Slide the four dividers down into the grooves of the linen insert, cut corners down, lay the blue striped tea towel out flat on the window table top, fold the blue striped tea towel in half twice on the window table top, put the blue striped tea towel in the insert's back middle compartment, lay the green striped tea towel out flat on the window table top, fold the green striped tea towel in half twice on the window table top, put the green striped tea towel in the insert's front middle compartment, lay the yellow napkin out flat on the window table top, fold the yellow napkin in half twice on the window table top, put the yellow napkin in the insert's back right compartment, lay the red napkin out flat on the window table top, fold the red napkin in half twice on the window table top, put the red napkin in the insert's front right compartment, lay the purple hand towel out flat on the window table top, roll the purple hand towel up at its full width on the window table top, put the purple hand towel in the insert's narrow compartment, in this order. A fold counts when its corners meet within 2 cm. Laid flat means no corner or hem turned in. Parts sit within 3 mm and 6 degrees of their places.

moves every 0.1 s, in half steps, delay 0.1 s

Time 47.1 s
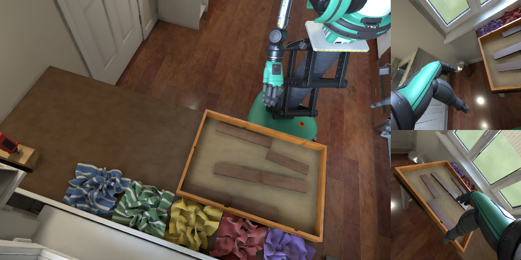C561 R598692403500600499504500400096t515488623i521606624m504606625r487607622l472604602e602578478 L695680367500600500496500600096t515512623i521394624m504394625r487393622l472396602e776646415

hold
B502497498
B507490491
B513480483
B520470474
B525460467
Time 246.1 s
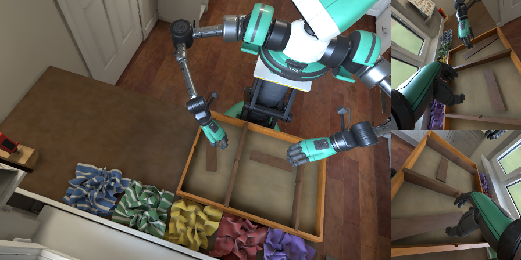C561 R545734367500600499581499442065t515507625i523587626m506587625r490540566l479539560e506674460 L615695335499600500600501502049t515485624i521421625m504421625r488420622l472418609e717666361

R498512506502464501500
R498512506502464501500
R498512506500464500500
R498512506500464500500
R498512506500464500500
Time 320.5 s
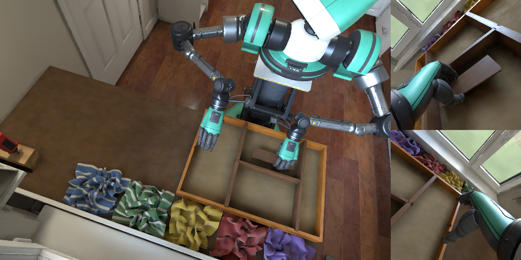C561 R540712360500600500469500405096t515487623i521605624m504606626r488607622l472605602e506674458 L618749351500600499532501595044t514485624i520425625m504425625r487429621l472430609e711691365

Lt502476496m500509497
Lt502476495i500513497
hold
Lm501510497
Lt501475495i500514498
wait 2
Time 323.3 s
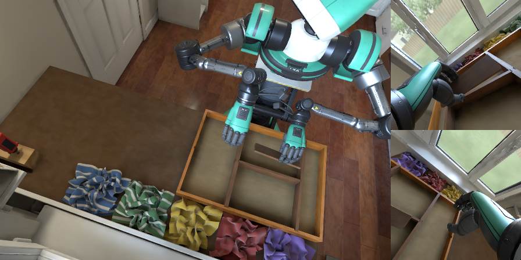C561 R558685348500600500469500405046t515517624i521578625m504578625r488579622l473581609e513672429 L610720344486589457528546584044t515485624i521426626m505426625r487430622l472430609e707686361

R532482482 L484476491468500512500
R533486485 L486478492468500512500
R531490486i500499500e516488473 L486482492468500512500e483504495
R529492487 L486484492466500509500e481502495
R527494487 L486484492466500509500e480504496
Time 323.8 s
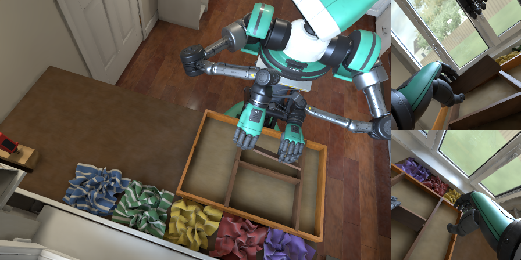C561 R566681343500600500469500405048t515515624i521579625m504578625r488579622l473581609e518670420 L606713340478571433522570567044t515485624i521426626m505426625r487430622l472430609e703688361

R529496485 L486484492468500512500e480508498
R531500486 L488486492468500512500e480508498
R531502486 L488488492468500510500
R530502488 L488488490468500510500
R530502488 L486490492468500512500
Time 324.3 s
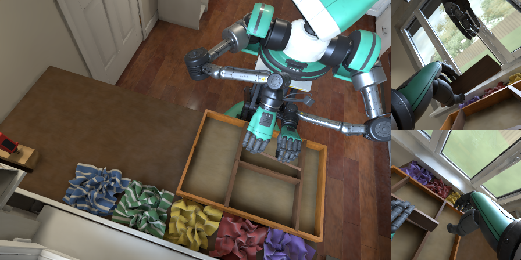C561 R574680339500600500469500405048t515515624i521578625m504578625r488579622l473581609e523668414 L603709337472546416515589544044t515485624i521426626m505426625r487430622l472430609e698690360

R529500485 L486488490468500512500
R531500486 L486488490468500512500e482520505
R533502486 L486488490468500510500e483522508
R530502488 L488488492470500510500e483522508
R526500489 L488488492474500509500e487522509
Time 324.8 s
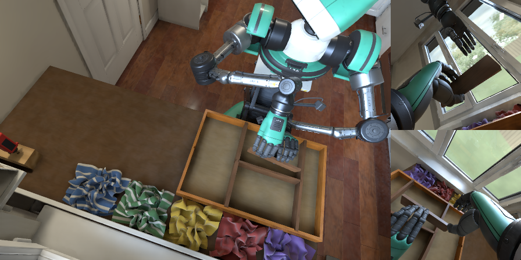C561 R583681335500600500469500405048t515515624i521578625m504578625r488579622l473581609e530668407 L598704334469514406505599513044t515485624i521426626m505426625r487430622l472430609e692695361

R519500491 L491492495479500507500e491522510
R514500496 L493494496486500504500
R509500498 L497496497491500504500
hold
hold
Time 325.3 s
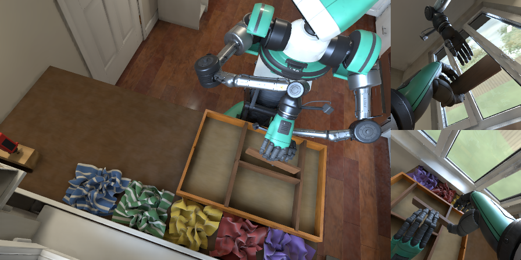C561 R587681334500600500469500405048t515515624i521578625m504578625r488579622l473581609e532667405 L597702333469500405500600500044t515485624i521426626m505426625r487430622l472430609e690698363

hold
R500510500500502500500t500502500i500499500m500499500r500498500l500498500
R500522500t500507500i500497500m500498500 Lt502475495i499513497m499509497r501502500
R500534500500504500500t500502500i500499500m500499500
R498540501500506500500t500507499i500496499m500497499
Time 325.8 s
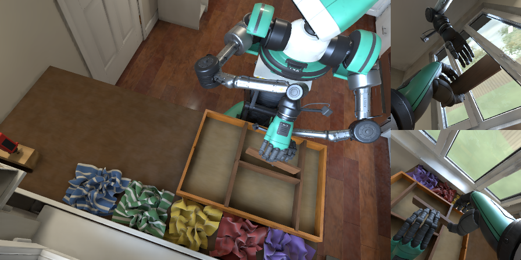C561 R586685333500600500467500405042t515519624i521576625m504577625r488577622l473579609e532669406 L597702333469499405500600499043t515485624i521425626m504427624r488431622l472430609e690698363

R499546502500506500500t500498500i500501500m500499500 Li500514497r500504499
R501546502498506499500i500501500
R503546503 Li500512498m501512497r500503499l500502500
R501544502 Lt501480496m501511497r500502499
R500536500 Lt500482497i500511498
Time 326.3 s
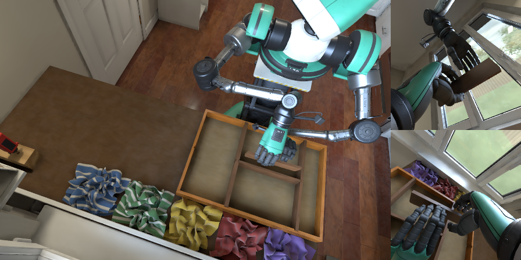C561 R587696334500600499464499407043t515518624i521576625m504576625r488577622l473579609e531674407 L597702333469499405500600499039t516482624i521428625m504426625r488435621l472431609e690698363

R500526500 Lt500483497i500510498
R500512500e498498501 Lt500485498i500508498m500509497
R500504500 Lt501487498i500507498r500499501
Lt501488499i500506499m500508498
Lt501489498i500505499
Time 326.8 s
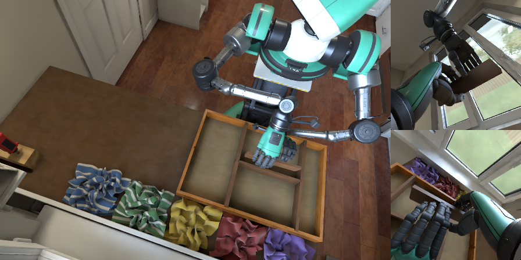C561 R587701334500600499464499407043t515518624i521576625m504576625r488577622l473579609e530676408 L597702333469499405500600499040t515483625i521429625m504427625r488435621l472432609e690698363

Rt500503500i500498500m500497500r500497500l500498500 Lm500507498
Rt500505500i500496500m500495500r500495500l500496500 Lt501490498
Ri500496500m500495500r500494500l500496500 Lt501490499i500504499
Rt500504500i500496500m500495500r500494500l500496500 Lt501488499i500505499
Rt500504500i500496500m500495500r500494500l500496500 Lt501487499
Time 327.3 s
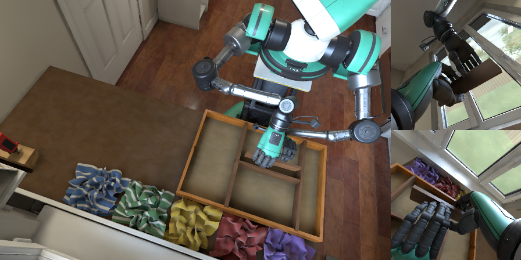C561 R587701334500600499464499407034t515522624i521572625m504571625r488571622l472575609e530676408 L597702333469499405500600499040t515483624i521429625m504427625r488435622l472432609e690698363

Rt500504500i500496500m500495500r500494500l500495500 Lt501486498
Rt500504500i500496500m500495500r500494500l500495500 Lt501488498
Rt500504500i500496500m500495500r500494500l500495500
Rt500504500i500496500m500495500r500500499l500495500 Lt500490499
Rt500505500i500496500m500495500l500495500
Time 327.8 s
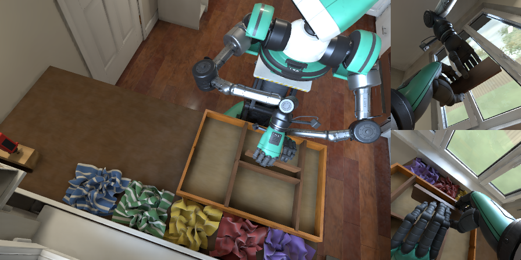C561 R587701334500600499464499407021t515528624i521566625m504563625r488563622l472567609e530676408 L597702333469499405500600499040t515483624i521429625m504427625r488435622l472432609e690698363

Rt500505500i500496500m500495500r500503500l500494500 Lt502492499m500501501
Rt500505500i500496500m500495500l500494500 Lt502495500i499506499
Rt500505500i500496500m500494500l500494500 Lt502497500i499505499m500498501
Rt499505500i500496500m500494500l500494500 Lt501498499i499504499m500498500
Rt499501499i500496500m500499499l500494500 Lt501498499i500503499
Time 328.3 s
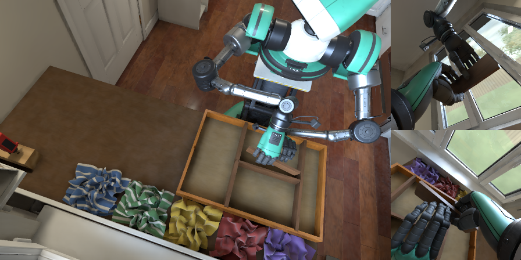C561 R587701334500600499464499407007t515535625i521559625m504555626r488566622l472557610e530676408 L597702333469499405500600499038t515483625i521428625m504431625r488435622l472432609e690698363

Rt500500499i500496500m500500499 Lt501498500i500502500
Lt501495500i500503500
Rt501514496i500496498m500495498r500498499l501499500 Lt501491499i500505499m500501500
Rt502526491i499490496m500492497r500497499
Rt504533485i499485493m501490495r500496499 Li500507499m500503500r500501500l500502500
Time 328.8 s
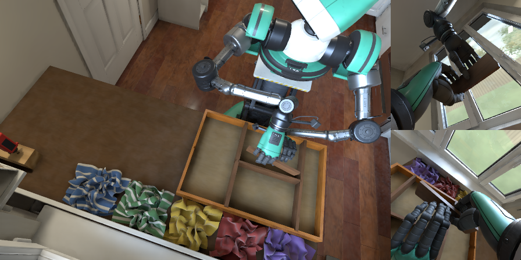C561 R587701334500600499464499407005t515536624i521557625m504555625r488564621l472553610e530676408 L597702333469499405500600499037t515482624i521428626m504430625r488435622l472432609e690698363

Rm501489495l501497499 Lt501494499i500507499m500502500
Rt503530486i499484493r500498500 Lt501495500i500506499m500501500
Rr500498500 Lt501496500i500505499m500499500
Lt500497500
Rr500498500l501499499 Li500504499
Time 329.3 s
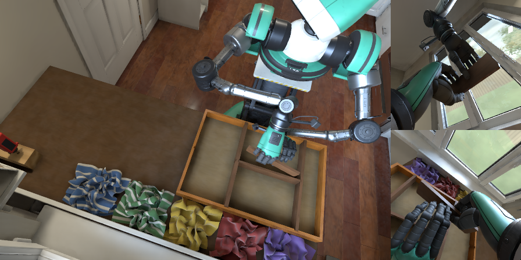C561 R587701334500600499464499407003t516538624i520557625m504554626r488560621l472552609e530676408 L597702333469499405500600499037t516482625i521428626m504432625r488436622l472434609e690698363

Lt500497499
Lt500498500i500503500
Rr500498500 Lm500499500
L500500500t500503501i500495501m500495501r499494501l500495501
Lt500509500i500487500m500487501r500488501l500488501
Rt502529486m501489494r500498499 Lt500513500i500483500m500484501r500483500l499480500
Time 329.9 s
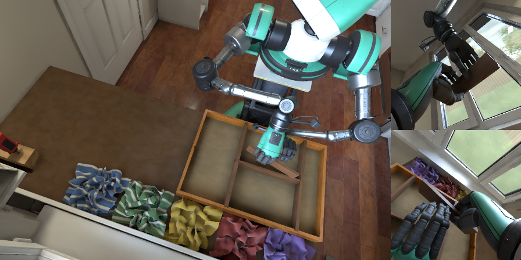C561 R587701334500600499464499407003t516538624i519557625m504554626r488557621l473551608e530676408 L597702333469499405500600499036t515481625i521430626m504430625r488434622l472432610e690698363

Lm500487500l501485499
Lr500488499
Ll501496499
hold
Lr500499500
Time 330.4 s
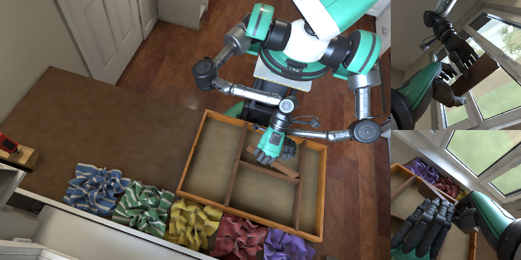C561 R587701334500600499464499407003t516538624i519557625m504554625r488556620l473551608e530676408 L597702333469499405500600499065t515493625i521413626m504413626r488413622l473412609e690698363

hold
hold
L507498519e512510508
L517498536e522522517
Rt501529486 L520500545e527530522
L517500542500500500500e523530523
